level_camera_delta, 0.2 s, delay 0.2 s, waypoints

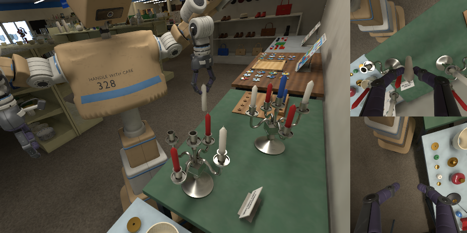R -472 306 388, 0 100 0, 63 0 -78, 38, tips 0 -28 146, 0 27 147. L 83 294 657, 0 100 0, 90 0 43, 15, tips 0 17 145, 0 -15 146. Base. Camera 637, -6 53 85, 99 12 0

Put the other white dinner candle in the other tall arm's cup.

R500500500500500500500t500500500i500500499 L480497489501500500485t500490496i500515494 B500500500
